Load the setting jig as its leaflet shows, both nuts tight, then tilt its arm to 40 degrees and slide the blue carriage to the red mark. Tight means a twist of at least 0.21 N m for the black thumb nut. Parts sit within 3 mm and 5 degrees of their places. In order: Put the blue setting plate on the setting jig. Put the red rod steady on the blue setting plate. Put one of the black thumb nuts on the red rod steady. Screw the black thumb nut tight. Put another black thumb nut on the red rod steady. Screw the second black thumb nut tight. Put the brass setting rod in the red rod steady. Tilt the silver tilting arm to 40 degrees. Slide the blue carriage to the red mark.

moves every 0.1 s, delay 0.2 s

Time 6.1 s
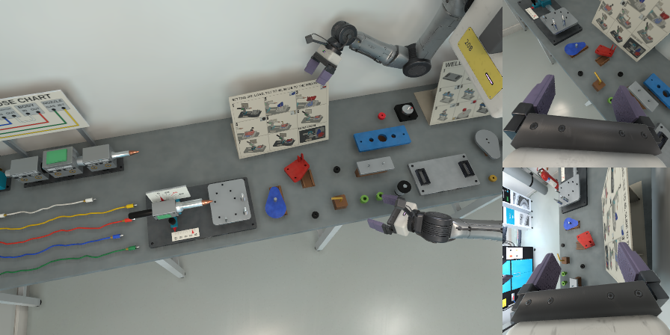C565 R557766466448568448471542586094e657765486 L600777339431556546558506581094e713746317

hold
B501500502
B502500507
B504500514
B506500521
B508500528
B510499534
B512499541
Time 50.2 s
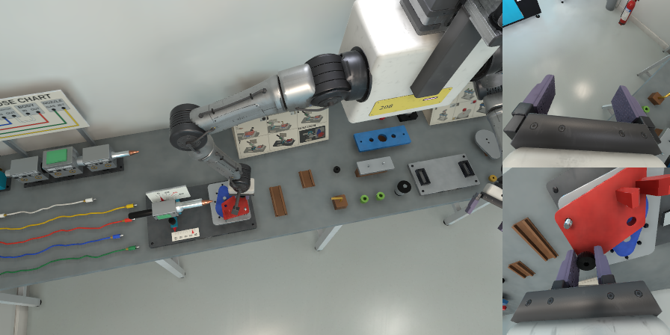C565 R489826372501600501400501501028e456705375 L684777329455556430418506557094e704746443

R500500500500530500500
R500500500500545500500
R500500500500554500500e499502516
R500500500500559500500
R500500500500560500500
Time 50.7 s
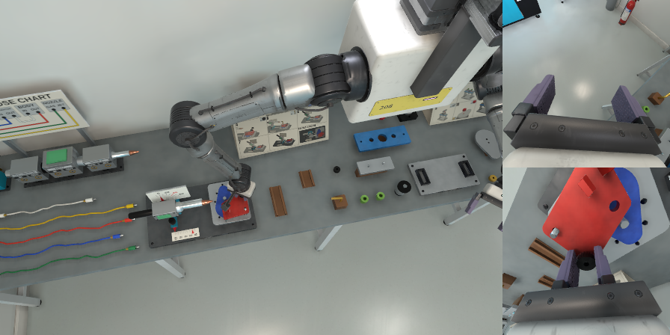C565 R489826372501600500412501548028e456705377 L684777329455556430418506557094e704746443

R500500500500560500500
R500500500500560500500
R500500500500561500500
R500500500500561500500e504506530
R501500500500560500500
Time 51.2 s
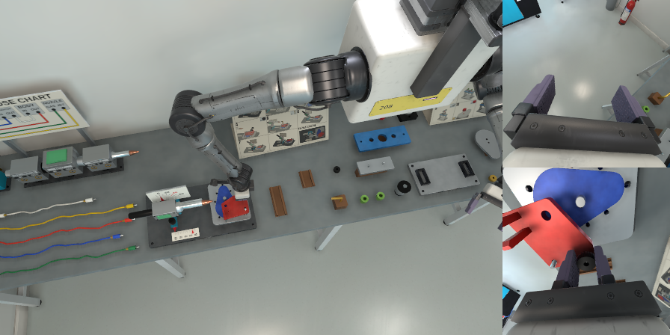C565 R488826372500600499512501599028e456707390 L684777329455556430418506557094e705747443

R501500500500560500500
R501500500500560500500
R501500500500559500500
R501500499500560500500
R501500499500560500500
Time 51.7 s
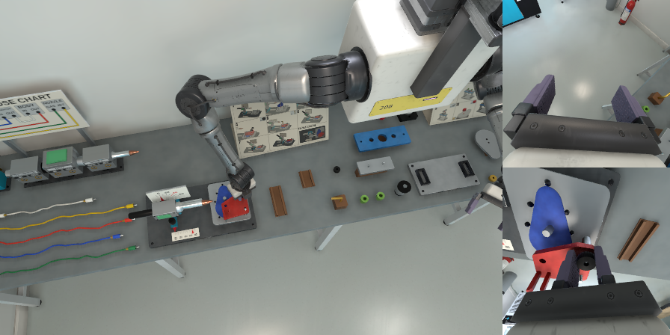C565 R489826372499600500589501545028e459711404 L684777329455556430418506557094e705747443

R501500499500560500500
R500500499499560500500
R500500499499559500500
R500500499500559500500
R500500499500560500500
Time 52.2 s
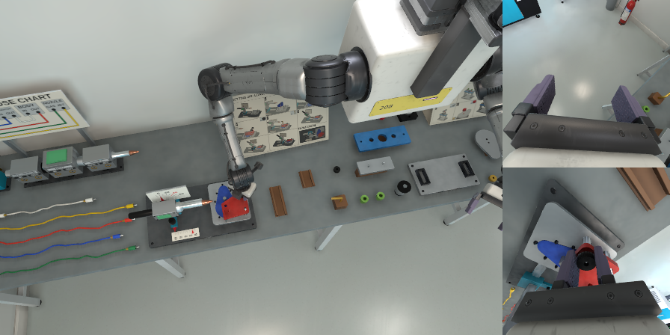C565 R489826372499600500575501434028e478723430 L684777329455556430418506557094e705747443

R500500499500560500500
R500500499500560500500
R500500499500560500500e551527509
R499500499500559500500
R499500499500560500500
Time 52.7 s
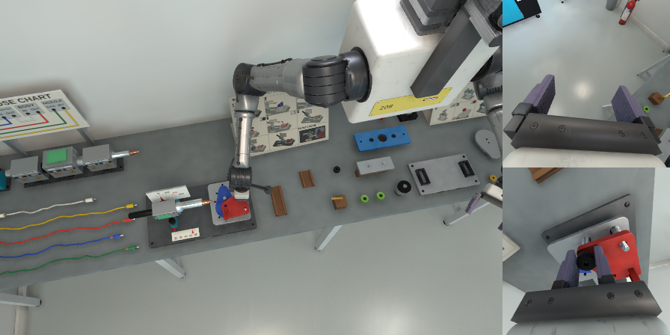C565 R489826372500600501487501401028e498735439 L684777329455556430418506557094e705747443

R499500499500560500500e550525493
R499500499500560500500
R499500499500560500500
R499500500500558500500e544519480
R500500500500550500500
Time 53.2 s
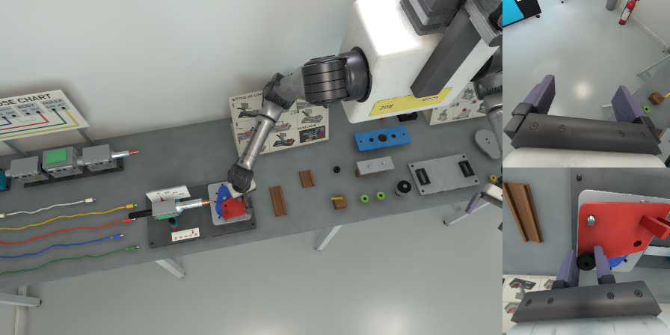C565 R489826372501600501406501465028e525748437 L684777329455556430418506557094e704747443

R500500500500540500500
R500500500500523500500
hold
hold
R500500500500499500510
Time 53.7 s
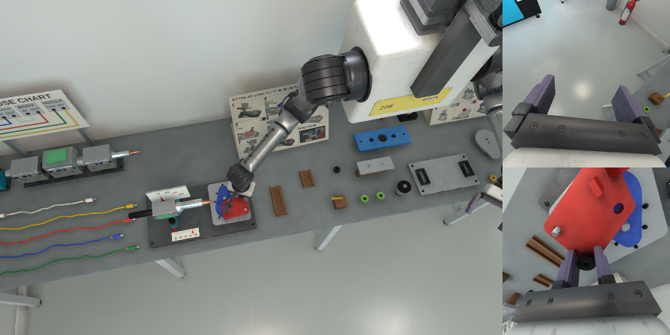C565 R489826372501600500406501533028e542756428 L684777329455556430418506557094e704746443

hold
hold
hold
R500500500500498500500
R500500499500485500500e488496508
R500500499500470500500
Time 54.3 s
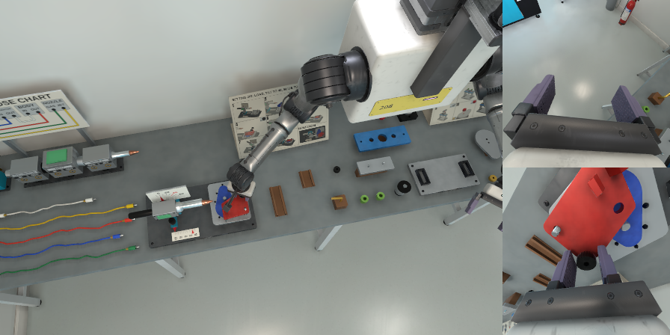C565 R489827372501600500405501532038e542756428 L684777329455556430418506557094e704746443

R499500500500455500500e466486520
R500500500500446500500
R500500501500441500500e453478520
R501499501500440500500
R500499501500440500500
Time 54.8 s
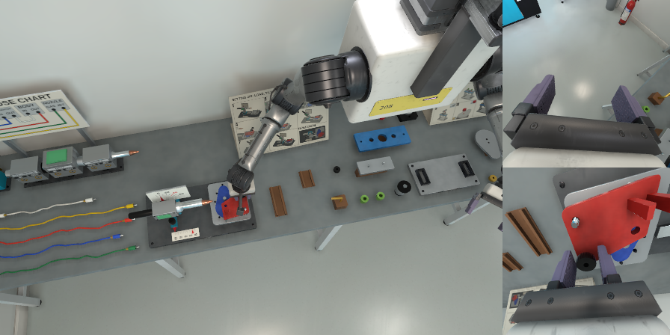C565 R489827372500600501403500474038e529751435 L684777329455556430418506557094e705746443

R501500500500440499500e447474505
R500500500500440499500
R499499501500440499500
R500499501500440499500
R500500500500440500500e449471482
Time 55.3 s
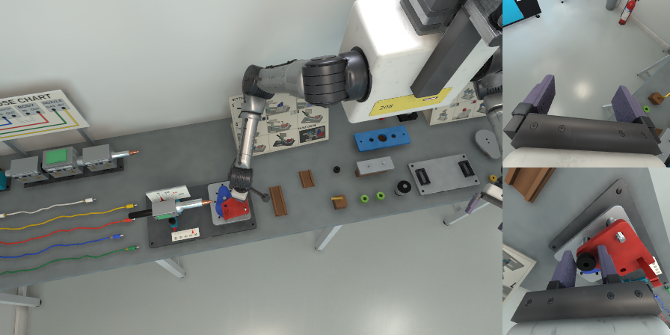C565 R489827372499600501477501403038e503738440 L684777329455556430418505557094e705746443

R500500500499440500500
R499500500500440499500
R500500500500441499500
R499499499500440500500
R499499500500440500500
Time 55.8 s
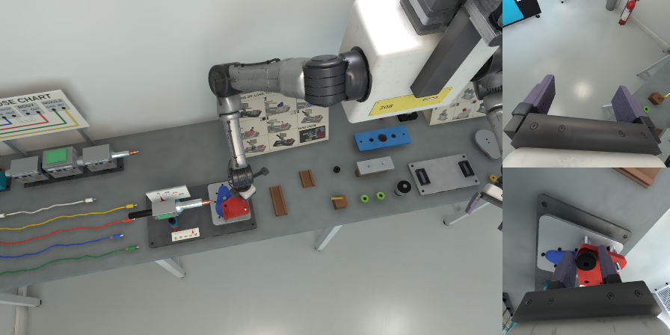C565 R489827372499600500576501435038e478724430 L684777329455556430418506557094e704746443

R499500500500440500500
R499500499500441500500
R500500500501441500500
R500499500501440500500
R499499499500440500500
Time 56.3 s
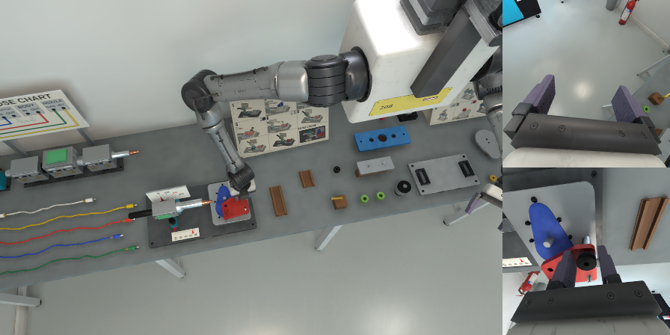C565 R489827372499600499593501536038e462713409 L684777329455556430418506557094e704746443

R500500499500441500500
R500500500500440500500
R500500500501440500500
R500500499501440500500
R500500499500440500500
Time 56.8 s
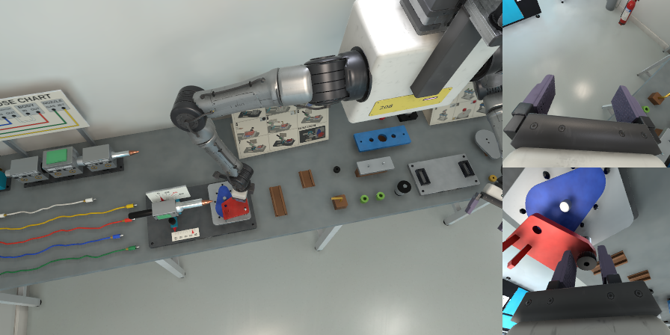C565 R489827372500600499511501599038e456707390 L684777329455556430418506557094e704746443

R500500500500440500500
R501500500500441500500
R501500499500442500500
R501500500501449500500
R500500500501460500500
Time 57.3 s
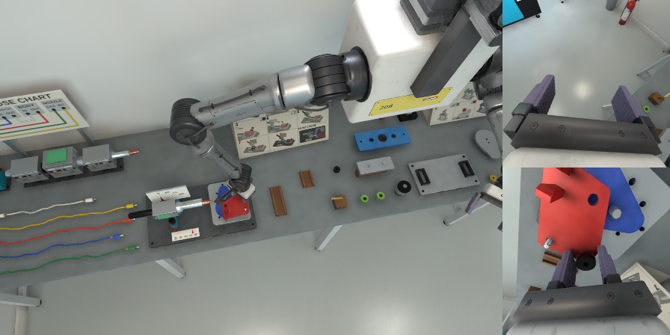C565 R489827372500600500412500547038e456706377 L684777329455556430418506557094e704746443

R500500499500477499500
hold
hold
hold
R500500500500501500462
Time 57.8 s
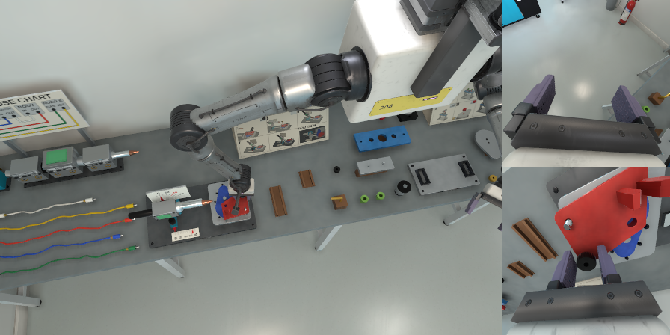C565 R489827372501600501400501501038e456705375 L684777329455556430418506557094e704746443

hold
hold
hold
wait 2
R500500500500502500500
R500500500500514500500
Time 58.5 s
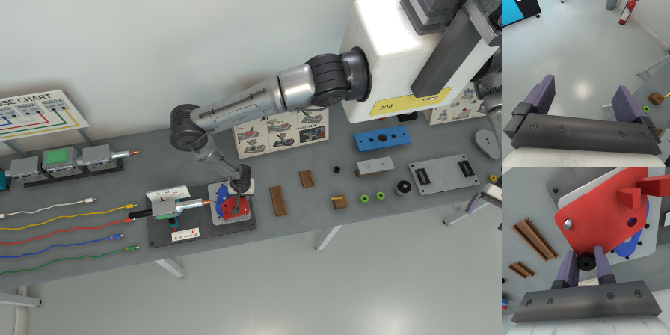C565 R489827372501600501400501502028e456705375 L684777329455556430418506557094e704746443

R500500500500530500500
R499500500500545500500
R499500501500555500500
R500500501500559500500e499502519
R500500501500560500500
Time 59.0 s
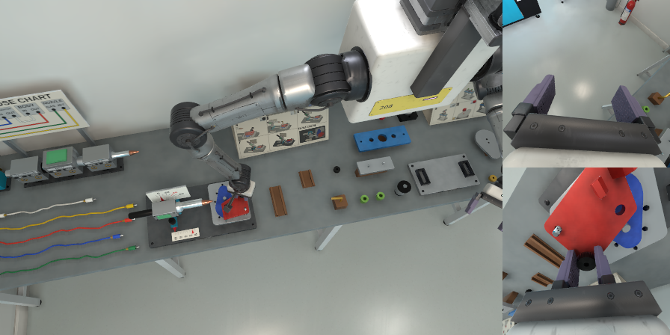C565 R489827372501600500412501548028e456705379 L684777329455556430418506557094e704746443

R500500501500560500500
R500500501500560500500
R500500501500560500500
R501500501500560500500
R501500500500560500500e506507533
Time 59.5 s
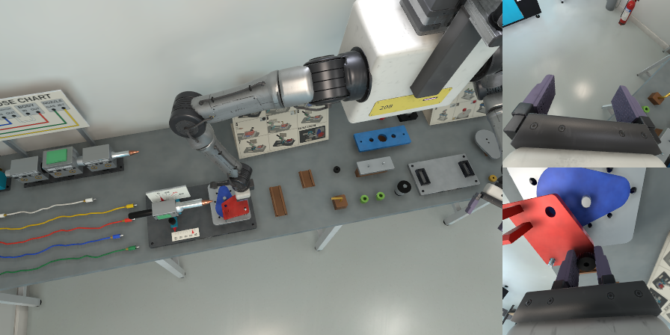C565 R488827372500600499501501600028e456707390 L684777329455556430418506557094e705747443

R501500500500560500500
R501500500500560500500
R501500500500560500500
R501500500500560500500
R501500499499560500500
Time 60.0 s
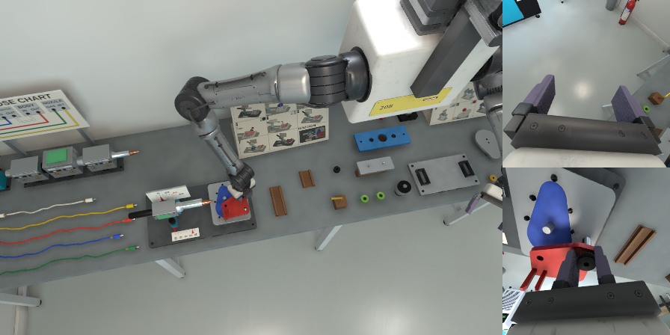C565 R488827372499600500589501545028e461712408 L684777329455556430418506557094e705746443

R501500499499560500500
R501500499499560500500
R501500499499560500500
R500500499499560500500
R500500499500560500500
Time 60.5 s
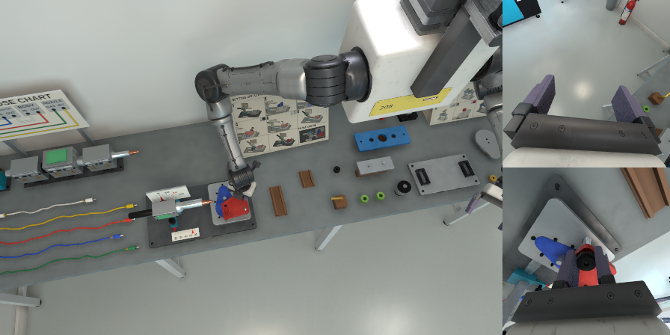C565 R489827372499600500582501442028e478723429 L684777329455556430418506557094e705746443

R500500499500560500500
R500500499500559500500
R500500499500559501500e550527509
R499500499500559501500
R499500499500560500500
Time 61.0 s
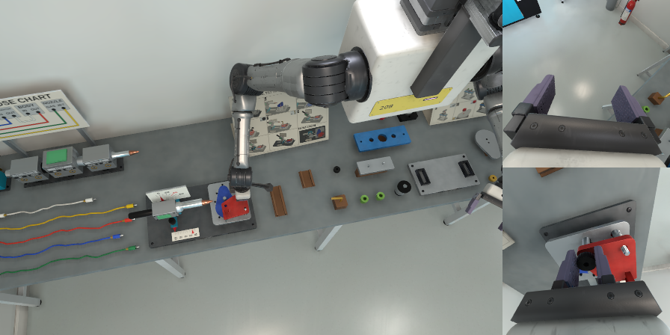C565 R489827372500600501487501401028e503738440 L684777329455556430418506557094e704746443

R499500499500560500500
R499500499500560500500e548523488
R499500500500560500500
R499500500500558500500
R499500500500551500500e537515480
